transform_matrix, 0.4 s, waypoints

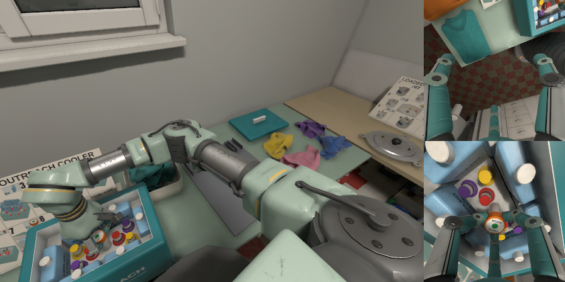R 449 74 186, 1 3 -100, -37 93 2, 29, tips 0 -21 145, 20 12 145, -20 12 145. L 410 466 542, 0 0 -100, 0 -100 0, 142, tips 0 82 147, 71 -41 147, -71 -41 147. Base. Head -38 41. Camera 88 -50 730, 59 -46 -66, -62 -79 0
right matrix: -0.927 -0.375 0.010 0.449 -0.374 0.927 0.027 0.074 -0.019 0.021 -1.000 0.186; gripper: 0.029; thumb: 0.000 -0.021 0.145; index: 0.020 0.012 0.145; middle: -0.020 0.012 0.145
left matrix: 1.000 0.000 -0.001 0.410 0.000 -1.000 -0.002 0.466 -0.001 0.002 -1.000 0.542; gripper: 0.142; thumb: 0.000 0.082 0.147; index: 0.071 -0.041 0.147; middle: -0.071 -0.041 0.147
base: 0.000 0.000 0.000
head: -0.665 0.720

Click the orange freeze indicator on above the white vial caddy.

right matrix: -0.927 -0.375 0.002 0.448 -0.375 0.927 0.022 0.073 -0.010 0.020 -1.000 0.164; gripper: 0.015; thumb: 0.000 0.012 0.124; index: -0.020 -0.011 0.112; middle: 0.020 -0.011 0.112
left matrix: 1.000 0.000 -0.002 0.412 0.000 -1.000 -0.002 0.466 -0.002 0.002 -1.000 0.541
head: -0.662 0.720
